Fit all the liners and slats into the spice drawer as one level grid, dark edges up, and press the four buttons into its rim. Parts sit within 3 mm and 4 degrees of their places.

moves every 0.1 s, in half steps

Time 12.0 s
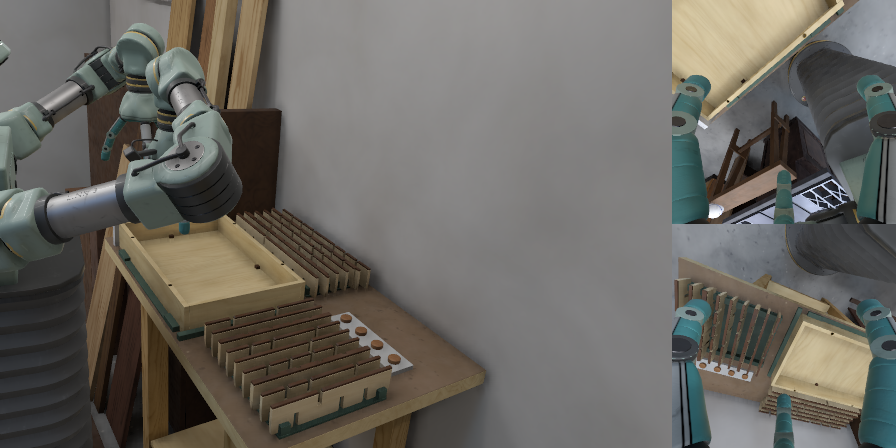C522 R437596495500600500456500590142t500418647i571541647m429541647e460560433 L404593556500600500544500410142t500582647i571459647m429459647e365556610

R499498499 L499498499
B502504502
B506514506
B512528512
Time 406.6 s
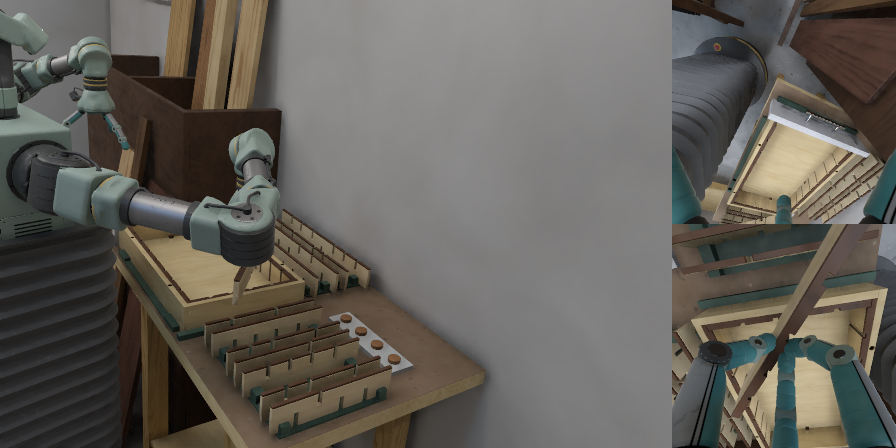C522 R464638546501600500400501505005t500483646i507505643m497505645e472597477 L345612643500600500499500600142t500609627i595445629m405445629e283579662

R466496551500456500500
R463496551500458500500
R461494551501458501500
R459494550501458501500
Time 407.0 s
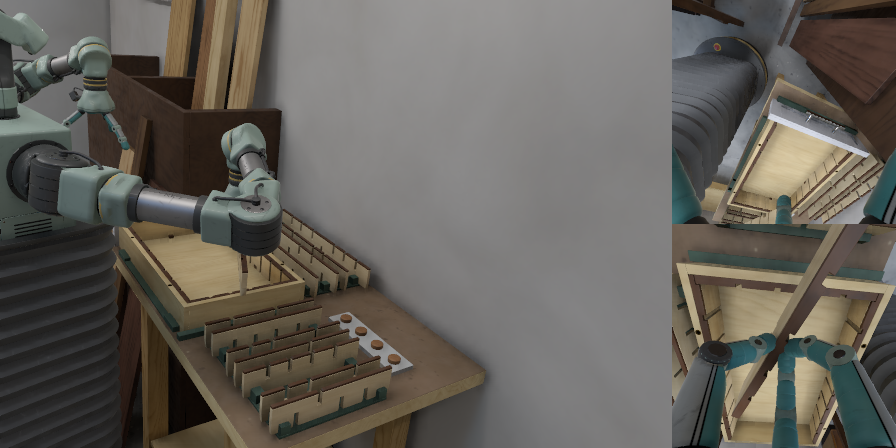C522 R458637555500600500402500480005t500483646i507505643m497505645e474597487 L345612643500600500499500600142t500609627i595445629m405445629e283579662

R459496550500458500500
R461496551500458500500
R461496551500458500500
R461494551500458500500
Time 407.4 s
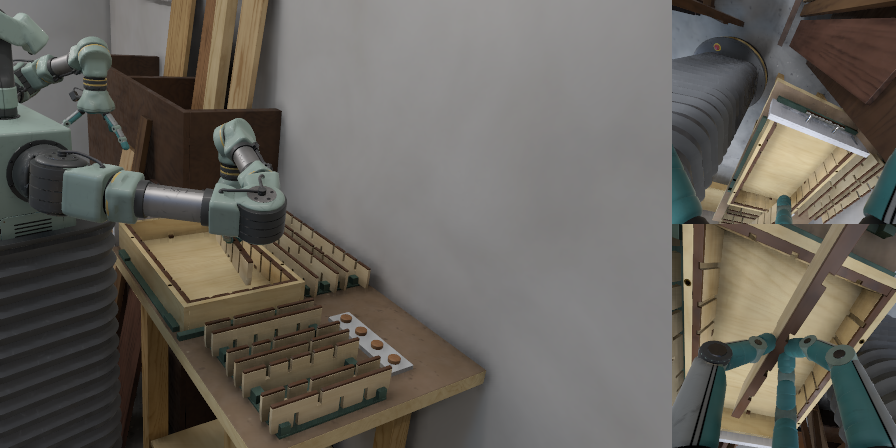C522 R452637564500600500410500456005t500483646i507505643m497505645e475596498 L345612643500600500499500600142t500609627i595445629m405445629e283579662

R461494551500458500500
R459496552500456500500
R465498547500462500500
R477498528
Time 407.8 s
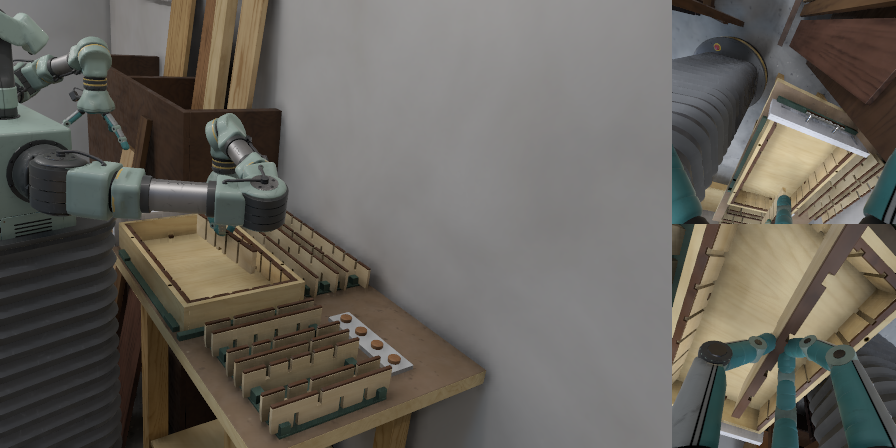C522 R446637572500600499422500438005t500483646i507505643m497505645e474594510 L345612643500600500499500600142t500609627i595445629m405445629e283579662

hold
hold
hold
hold
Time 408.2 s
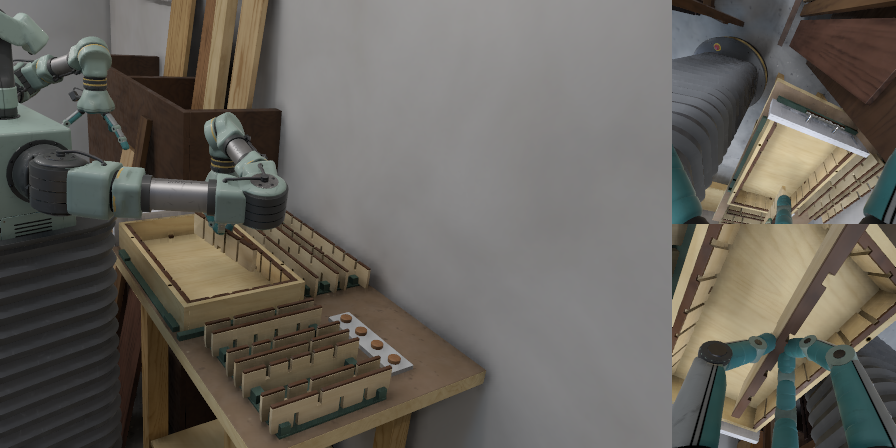C522 R445637573500600500424500435005t500483646i507505643m497505645e474594512 L345612643500600500499500600142t500609627i595445629m405445629e283579662

hold
R500498497
R501498496
hold
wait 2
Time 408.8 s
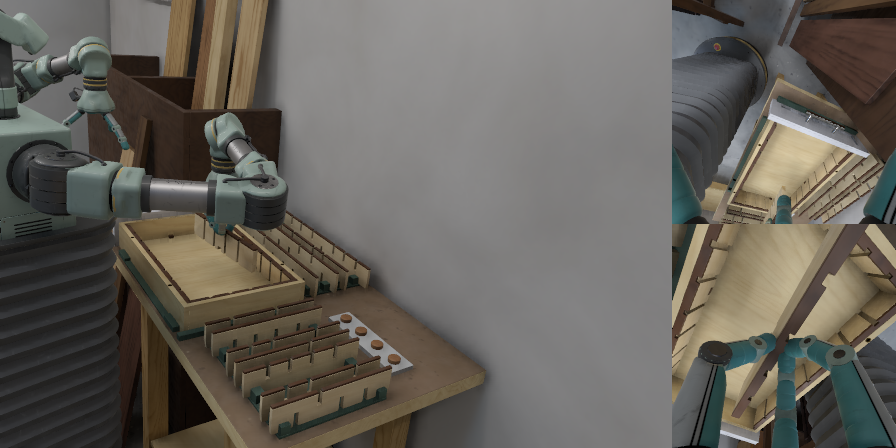C522 R445637573500600500424500435005t500483646i507505643m497505645e474594511 L345612643500600500499500600142t500609627i595445629m405445629e283579662

hold
R484500516500486500500
R472500534500472500500
R462498550500460500500
R461496554500456500500
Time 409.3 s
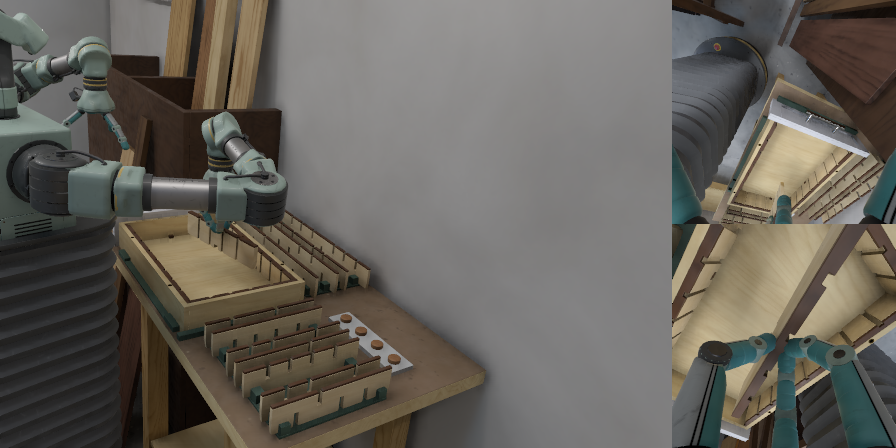C522 R442638577500600499433500426005t500483646i507505643m497505645e473594517 L345612643500600500499500600142t500609627i595445629m405445629e283579662

R462496555501456499500
R462496555501456499500
R462496552500458500500
R461496551501458501500
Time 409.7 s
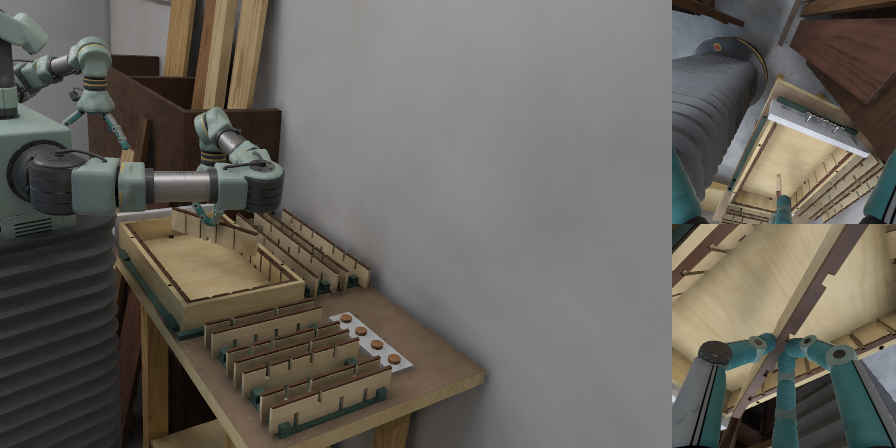C522 R437638586501600500451500413005t500483646i507505643m497505645e470591528 L345612643500600500499500600142t500609627i595445629m405445629e283579662

R461498551501458501500
R458498551501458501500
R459498550500458500500
R458498548500458500500
